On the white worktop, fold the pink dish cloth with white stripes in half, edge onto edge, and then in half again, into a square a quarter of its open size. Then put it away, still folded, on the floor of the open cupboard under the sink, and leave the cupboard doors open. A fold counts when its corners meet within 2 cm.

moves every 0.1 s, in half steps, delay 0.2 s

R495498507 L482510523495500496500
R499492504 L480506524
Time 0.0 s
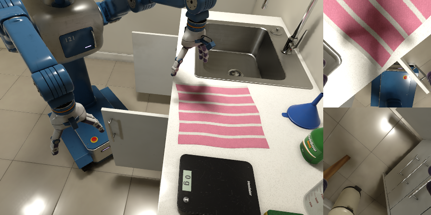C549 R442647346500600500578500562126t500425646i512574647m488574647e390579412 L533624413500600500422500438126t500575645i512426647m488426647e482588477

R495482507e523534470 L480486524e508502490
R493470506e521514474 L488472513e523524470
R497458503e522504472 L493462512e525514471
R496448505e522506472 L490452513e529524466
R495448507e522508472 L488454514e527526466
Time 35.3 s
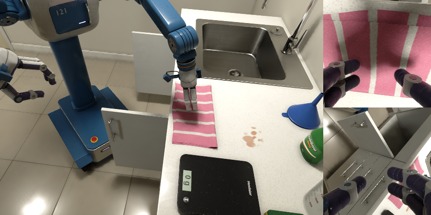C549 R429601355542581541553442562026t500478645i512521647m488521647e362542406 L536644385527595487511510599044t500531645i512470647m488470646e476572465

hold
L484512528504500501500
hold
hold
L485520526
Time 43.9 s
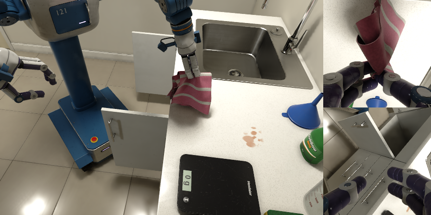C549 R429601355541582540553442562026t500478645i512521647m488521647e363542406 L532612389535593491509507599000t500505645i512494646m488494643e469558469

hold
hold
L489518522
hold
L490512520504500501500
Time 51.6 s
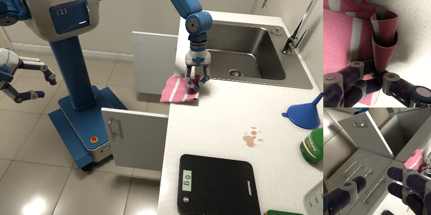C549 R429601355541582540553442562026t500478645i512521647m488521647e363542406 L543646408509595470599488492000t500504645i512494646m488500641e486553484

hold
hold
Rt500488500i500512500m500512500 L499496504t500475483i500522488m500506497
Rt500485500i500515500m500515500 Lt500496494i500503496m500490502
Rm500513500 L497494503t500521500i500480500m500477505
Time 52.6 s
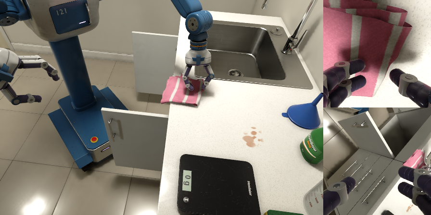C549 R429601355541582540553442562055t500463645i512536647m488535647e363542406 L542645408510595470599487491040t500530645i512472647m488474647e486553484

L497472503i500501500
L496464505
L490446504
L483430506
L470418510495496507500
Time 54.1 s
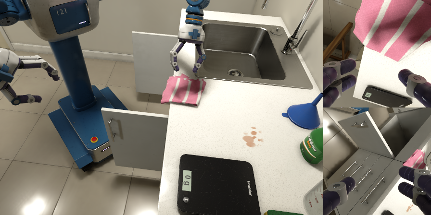C549 R429601355541582541553442562056t500463645i512536647m488536647e363542405 L528625409488585448597521512054t500536645i512465646m488465647e484540499

R529518518504500495500 L483514510485478526500
R546526525507500492500 L482512512485476526500
R557532529510502491500 L480508513487474527500
R562536534511502489500 L480506513490476526500
R558536532508504490500 L479504515491478527500
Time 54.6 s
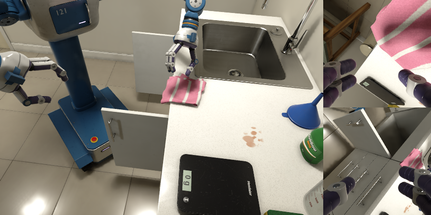C549 R435604357544579543551439560056t500463645i512536647m488536647e366543405 L523628410481572433585546525054t500536645i512465646m488465647e488541505

R557538534508504490500 L477500514491476529500
R557538534510504491500 L474498516491476529500
R557536534510504491500 L474498516491476527500
R559538535508506490500 L477498514491476529500
R557538536508508490500 L479500515493476529500
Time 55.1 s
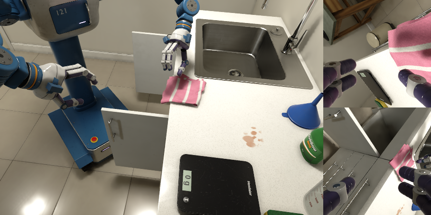C549 R452614365550571549548430553056t500463645i512536647m488536647e377547405 L518629412480561423564567537054t500536645i512465646m488465647e491540512

R556538538508508490500 L480504518495476528500
R557536536507508492500 L484506519496476526500
R557536536507508494500 L485508520498476527500
R554538537507508494500 L487514521500474528500
R556538538506510491500 L489518522500474526500
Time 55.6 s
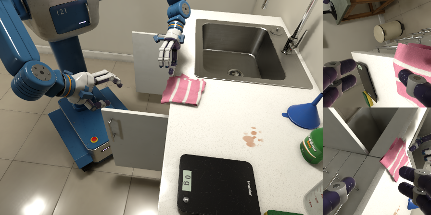C549 R469624374558564551545423545056t500463645i512536647m488536647e388552407 L512630415484552416535583544054t500536645i512465646m488465647e492540518

R556540538506510491500 L492522525502472527500
R553538539505510493500 L495524528503474525500
R553538541504512495500 L497526529505474526500
R553540541504512495500 L499528530505472526500
R553540541504512495500 L501532530507470525500
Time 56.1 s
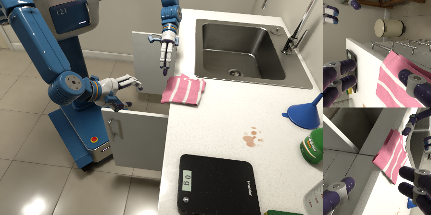C549 R484635382565558550544419537056t500463645i512536647m488536647e398558410 L510635420491549413503587549054t500536645i512465646m488465647e495542522

R552540542504512495500 L503534531508472523500
R551540544504514495500 L506536533508474523500
R547538543504512495500 L507532531507476520500
R539530537501510496500 L506526528507480516500
R527522530501508498500 L502518522505486509500
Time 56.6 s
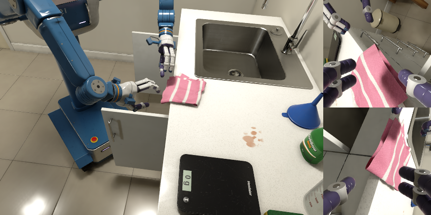C549 R499646392572554544546416529056t500463645i512536647m488536647e408565416 L511644427500553415472581551054t500536645i512465646m488465647e500546526

R511510520501506498500 L500508515502492505500
L498502510502496501500
hold
hold
hold
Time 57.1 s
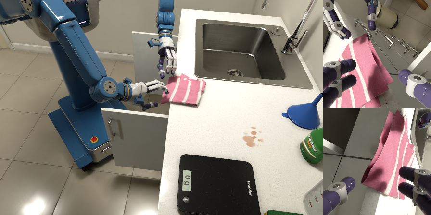C549 R506652397575553540546415525056t500463645i512536647m488536647e413568420 L512648430504557418459576550054t500536645i512465646m488465647e501548527

hold
R503504508503496497500 L507508503
R511512511505492493500 L515520495
R520512515506490491500 L520524489
R526506517504490491500 L523516486
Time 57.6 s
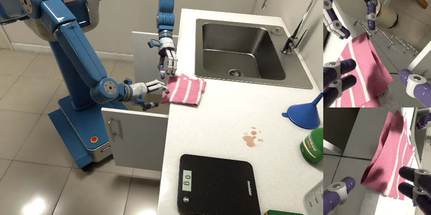C549 R507653397575551542545414525056t500463645i512536647m488536647e413569420 L513650429505557418460576551054t500536645i512465646m488465647e501548526

R525494519503492493500 L520502489
R517484516 L512488496
R508476512 L504478500
R503474510 L503474503
R501474507 L502476505
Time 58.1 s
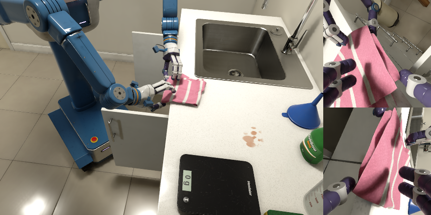C549 R513653399575546548539411525056t500463645i512536647m488536647e415578418 L518651425504557418460576551054t500536645i512465646m488465647e501549519

R501478507500500500500 L504478506
R499480508 L505480504
R497480507 L507482503
R497484507 L507486503
R497486507 L510490502
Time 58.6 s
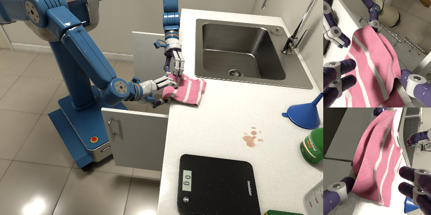C549 R515648399575547547539412525056t500463645i512536647m488536647e415576419 L519646424504557418460576551054t500536645i512465646m488465647e499546522

R496488509 L510494502
R496490509 L509496504
hold
L500498504
hold
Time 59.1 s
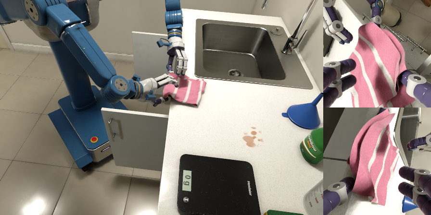C549 R515645399575547547539411525056t500463645i512536647m488536647e415574419 L522644423504557418460576551054t500536645i512465646m488465647e499546522

hold
R488498508 L489502511
R482500508 L483506517
R476500506 L477510521
R471504503 L476512523
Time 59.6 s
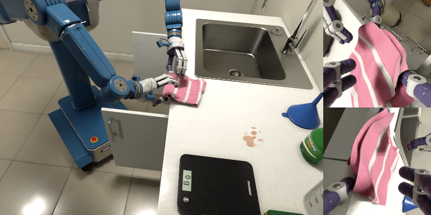C549 R514646399575546547539411525056t500463645i512536647m488536647e415574419 L521644424504557418460576551054t500536645i512465646m488465647e499546522

R469510503 L473516524
R470514501 L474520526
R474522500 L476522527
R480528501 L481524527
R490532504 L485524520
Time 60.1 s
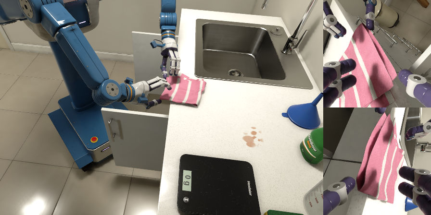C549 R508649398575546547539411525056t500463645i512536647m488536647e413572418 L515649428505557418460576551054t500536645i512465646m488465647e501548525

R498528506 L492520514
R498518506 L496512511
hold
hold
hold
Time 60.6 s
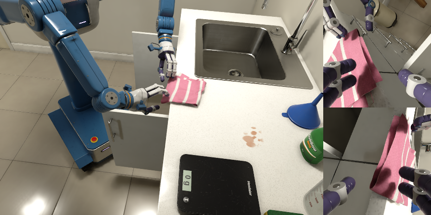C549 R507656397575546547539411525056t500463645i512536647m488536647e413576415 L513654430504557418460576551054t500536645i512465646m488465647e504551525

hold
R511496511t500505500i500495500m500495500
R526496517
R529494520t500505500i500495500m500495500
R523490518t500505500i500495500m500495500
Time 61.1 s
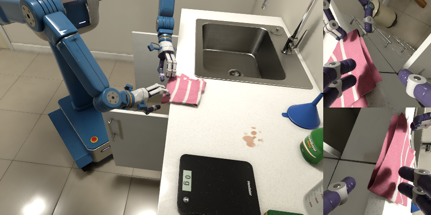C549 R509656398575546547539411525052t500465645i512534647m488534647e414577416 L513654430504557418460576551054t500536645i512465646m488465647e504551525

R514484514t500505500i500494500m500495500
R504484510t500505500m500495500
R498484506t500505500i500494500m500495500
R496484505t500505500i500494500m500495500
R493486506t500505500i500494500m500495500
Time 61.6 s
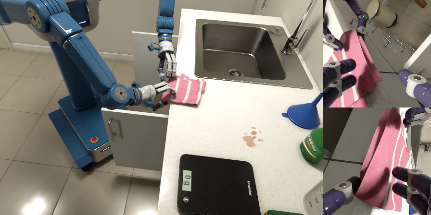C549 R514654399575547547539412525038t500472645i512527647m488527647e416579418 L513654431504557418460576551054t500536645i512465646m488465647e504551525

R493490508t500505500i500494500m500495500
R491490507t500505500i500494500m500495500
Rt500505500i500494500m500495500
R493494506t500505500i500494500m500495500
R493496506t500505500i500494500m500495500
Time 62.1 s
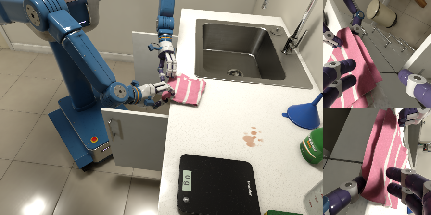C549 R513652399575547547539411525023t500479645i512519647m488520647e416578418 L513654431504557418460576551054t500536645i512465646m488465647e504551525

R491498505t500505500i500494500m500494500
R491500507t500505500i500494500m500494500
R493500508t500505500i500494500m500494500
R493500506t500505500i500494500m500494500
R493500506t500505500i500494500m500494500
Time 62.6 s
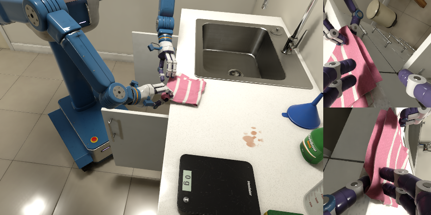C549 R513652398575546547539411525008t500486645i512510647m488512647e415577417 L513654431504557418460576551054t500536645i512465646m488465647e504551525

R493500508t500505500i500494499m500494499
R493498508t500505500i500494499m500494499
Rt500505500m500494500
Rt500506499
R495494507t500508496i500493497m500494497
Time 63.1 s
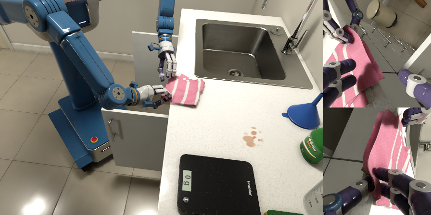C549 R512653398575546547539411525000t500491646i512505648m488506647e415578417 L513654431504557418460576551054t500536645i512465646m488465647e504551525

R494492504t500521488i500482491m500484491
R494492504t500532480i500473485m500475485
R493490501t500534477i500470483m500473484
R492490499
R491492496i500471483
R492494499
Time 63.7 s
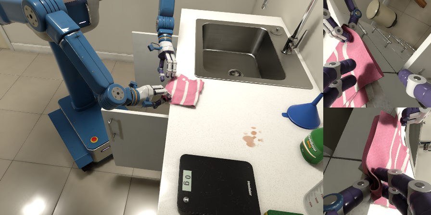C549 R512652397575547547539411525000t500493646i512504648m488504647e415578417 L513654431504557418460576551054t500536645i512465646m488465647e504551525

hold
hold
hold
L514500502
L529502492
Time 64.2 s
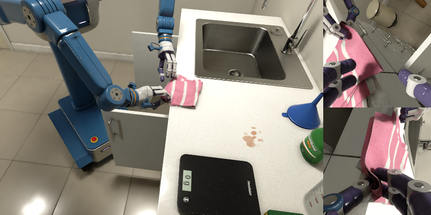C549 R511651395575546547539411525000t500493646i512504648m488504647e414578416 L513654431504557418460576551054t500536645i512465646m488465647e504551525

L533502483
L525500476
L514496471
L505494472
L497494475
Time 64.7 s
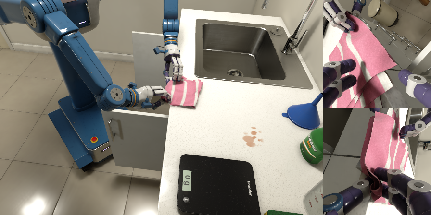C549 R512651395575547547539412525000t500493646i512504648m488504647e414578416 L519654425504557418460576551054t500536645i512465646m488465647e503551519

L491494484
L488490493
L485484500
L484482507
L486480507
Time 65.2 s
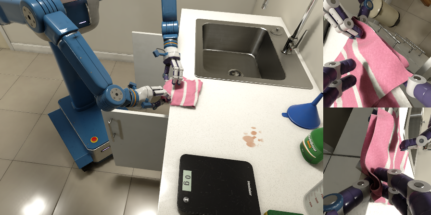C549 R511651395575547547539411525000t500493646i512504648m488504647e414578416 L518653419505557418460576551054t500536645i512465646m488465647e498549509

L489480506
L491480505
L496482505
L498484506
L498490506
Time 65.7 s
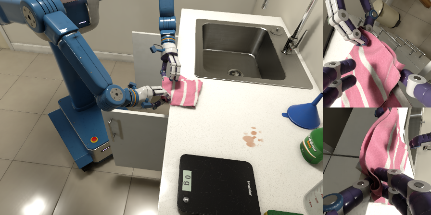C549 R511651395575546547539411525000t500493646i512504648m488504647e414578416 L515648419505557418460576551054t500536645i512465646m488465647e495545510

hold
hold
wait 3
L499498508
hold
hold
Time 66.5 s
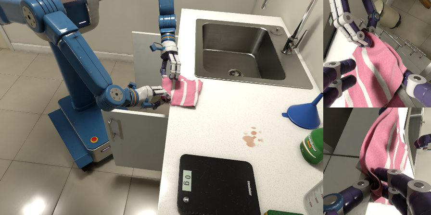C549 R511651395575546547539411525000t500493646i512504648m488504647e414578416 L515646420505557418460576551054t500536645i512465646m488465647e494544511

hold
L497500507t500495500i500505500m500505500
L497502507
L496502509t500495500i500505500m500505500
L496502509t500495500i500505500m500505500
L496500509t500495500i500505500m500505500
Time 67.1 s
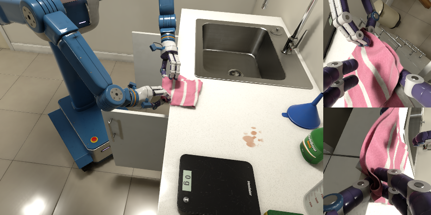C549 R511651395575546547539411525000t500493646i512504648m488504647e414578416 L515647420505557418460576551047t500533645i512469647m488469647e495544512

L494502509t500495500i500505500m500505500
L494502509t500495500i500505500m500505500
L496502509t500495500i500505500m500505500
L496502509t500495500i500505500m500505500
L496502509t500495500i500505500m500505500
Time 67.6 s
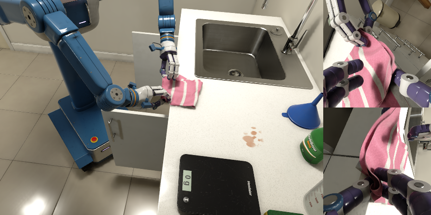C549 R511651395575546547539411525000t500493646i512504648m488504647e414578416 L515647421505557418460576551033t500526645i512475647m488475647e495544513

L496504509t500495500i500505500m500505500
L496504509t500495500i500505500m500505500
L496504509t500495500i500505500m500505500
L496502509t500495500i500505500m500505500
L496502509t500495500i500505500m500505500
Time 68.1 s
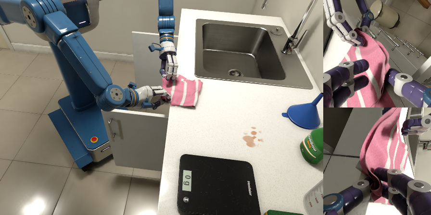C549 R511651395575546547539411525000t500493646i512504648m488504647e414578416 L514649422505557418460576551019t500519645i512482647m488482647e496545513

L496504509t500495500i500505500m500505500
L494504509t500495500i500505500m500505500
L494504509t500495500i500505500m500505500
Lt500495500i500505500m500505500
L497502507t500495500i500505500m500505500
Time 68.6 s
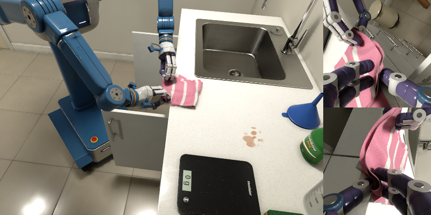C549 R511651395575547547539411525000t500493646i512504648m488504647e414578416 L513650423505557418460576551005t500511645i512489647m488489647e497546513

Lt500495500i500505500m500505500
R494494509 Lt500495500i500506500m500506500
R493486506 L498488506499500502500t500494499i500506499m500507499
R494474504 L499476504t500497499i500503499m500503499
R494458500 L499460502500500504500t500483492i500513494m500513494
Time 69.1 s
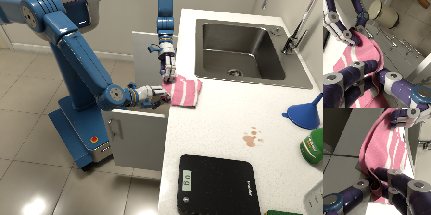C549 R511651395575546547539411525000t500493646i512504648m488504647e414578416 L513650423505557418460576551000t500508647i512493648m488493648e497546513

R494446498 L498448499500498504500t500472483i500522488m500522488
R493440497 L499442497500498506500t500465476i500529483m500529483
R493442497 L497444497500500506500t500466476
R494454500 L498456499500500504500
R496466500 L499468502501500503500
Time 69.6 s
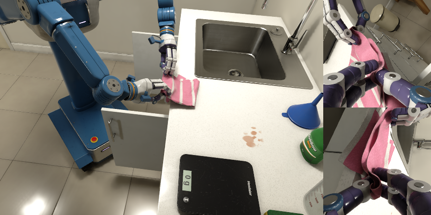C549 R511640393575547547539411525000t500493646i512504648m488503646e412572416 L513639422502557418456574551000t500506646i512494648m488495648e493540518

R494482504 L499484504
L499494504
hold
hold
hold
hold
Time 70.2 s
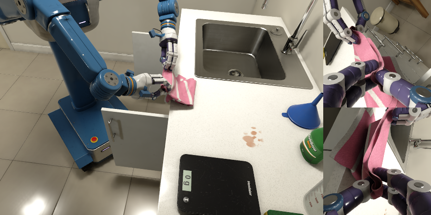C549 R511634392575546547539411525000t500493646i512504648m488503646e411569417 L513633421500558419455573552000t500506646i512494648m488495648e489537521

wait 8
R493486506 L499490504499498502500
R492476503 L498480499500498504500
R489468500501500498500 L497470497501500507500
R488464497 L495464496501500509500
R488458497499500497500 L496460494500500511500
R488456497499500497500 L494458493500500511500
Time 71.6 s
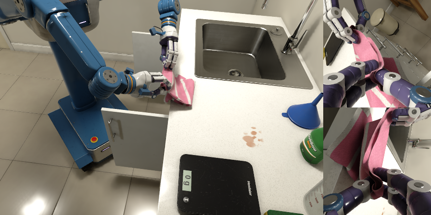C549 R510631391575546547539411525000t500493646i512504648m488503646e410567417 L513630420499558419452571552000t500506646i512494648m488495648e488536521

R486454497 L494456493501498513500
R485452494501498496500 L495452491501498513500
R486448492500498496500 L494448489500500515500
R485444490500500496500 L493444486501500518500
R484440487500500496500 L491440484503500520500
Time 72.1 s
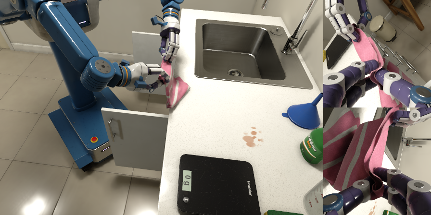C549 R508620388576545547537411525000t500493646i512504648m488503646e407562417 L511619417493559419445565552000t500506646i512494648m488495648e482532522

R483434484500498494500 L490432483503500525500
R480426481499498491500 L487426480501500529500
R478424480499500491500 L484422476501500529500
R476420480497502490500 L482420475503500529500
R474424483499504491500 L482422480502500527500
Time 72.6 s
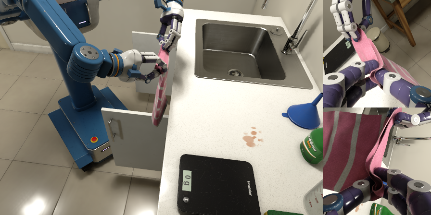C549 R505604383578541547533409526000t500493646i512503648m488503646e402557415 L509603412481558421434552554000t500506646i512494647m488495647e476529520

R477438488499506491500 L484436485502500522500
R481456494 L489454491500498515500
R489474500499502497500 L493474497
L497490501499500504500
R495498507
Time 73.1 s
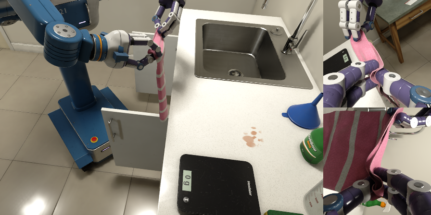C549 R500587377582537544527407526000t500494646i512503648m488503646e396551415 L505587406470555422424536555000t500505646i512494647m488495647e472527516

hold
hold
hold
hold
hold
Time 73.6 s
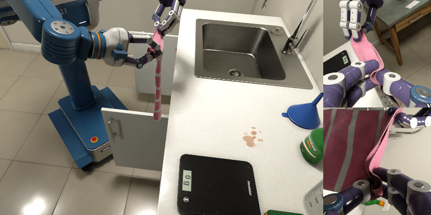C549 R500586377582537544527407526000t500494646i512503648m488503646e396551415 L505586406469554422424535555000t500505646i512494647m488495647e472527516

hold
hold
hold
hold
hold
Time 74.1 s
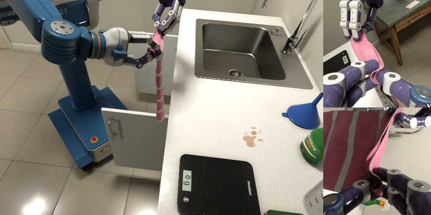C549 R500586377582537544527407526000t500494646i512503648m488503646e396551415 L505586406469554422424535555000t500505646i512494647m488495647e472527516

hold
R506516507501502498500 L509510504498500488500
R519532507500504496500 L521522502497500480500
R532540506499508491500 L534528501497500471500
R542536504498512488500 L544526498496500466500
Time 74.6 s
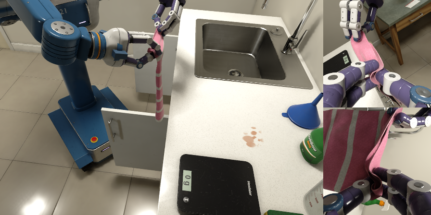C549 R501588377582536544527407526000t500494646i512503648m488503646e397552415 L506586406471555422425537555000t500505646i512494647m488495647e472527516

R549530502496516483500 L553520498495500464500
R552518504495520481500 L555512498496498466500
R554514505495522481500 L559508498497498469500
R556512505494522483500 L559508498498498473500
R556514505494522483500 L562510497496498477500
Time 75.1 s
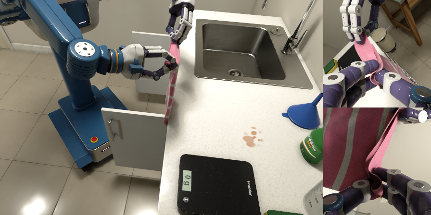C549 R514596375590527533519405525000t500494646i512503648m488503646e403557416 L518593404486558420439559553000t500505646i512494647m488495647e475529515

R554518505494520487500 L561514499498498484500
R553522506494518489500 L559518498499500487500
R549522507496518490500 L556520499498500488500
R539522509497514490500 L548520500498498488500
R528518511497510492500 L538516502499498491500
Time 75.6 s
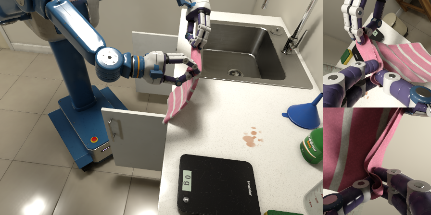C549 R530600374597517515512405527000t500494646i512504648m488503646e411566419 L534596402497558419451570552000t500505646i512494647m488495647e483534512

R507508509498506495500 L518508503
L505500504
R486498514
hold
hold
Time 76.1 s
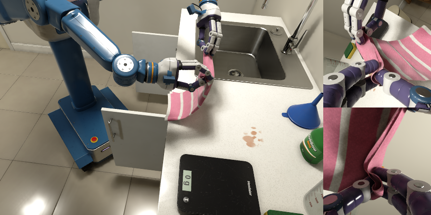C549 R539604373599512507509405528000t500494646i512504648m488503646e416574420 L543600401500558418455573552000t500505646i512495647m488495647e488539509

hold
hold
hold
hold
hold
